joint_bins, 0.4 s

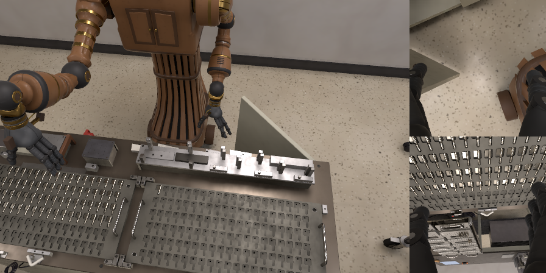R joints 65 0 67 0 -112 -90, 762 -230 982, 34 1 -94, -1 100 1, 126, tips 0 -75 145, 23 74 147, 0 74 147, -23 74 147. L joints -48 3 110 8 -34 62, 225 237 468, 47 -6 -88, -40 -91 -14, 126, tips 0 75 145, 23 -101 131, 0 -74 146, -23 -103 129. Torso joints 611. Camera 1098 355 1758, -54 -9 -84, -14 99 -2

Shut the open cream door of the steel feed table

128 128 128 128 128 128 255 128 128 128 128 128 128 128 128 128 128 128 128 97 163 117 199 160 76 255 128 128 128 128 128 128 128 128 128 128 128 128 128
